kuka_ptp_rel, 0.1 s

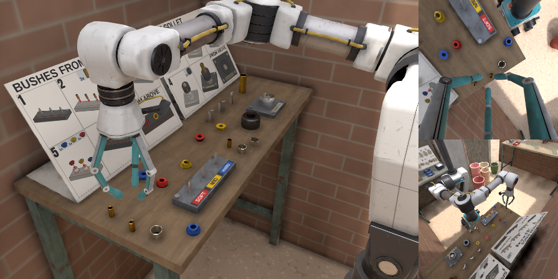R joints 105 -10 -87 87 99 -92 -24, 467 263 100, 0 0 -100, -53 85 0, 34, tips 0 -23 200, 20 12 200, -20 12 199. Torso joints 287. Base. Camera 15 610 573, 50 -68 -54, -80 -60 0

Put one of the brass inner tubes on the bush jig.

PTP_REL {A1 -0.35, A2 0.08, A3 -0.27, A4 0.02, A5 -0.46, A6 0.34, A7 -0.66}
GRIP(34.1)
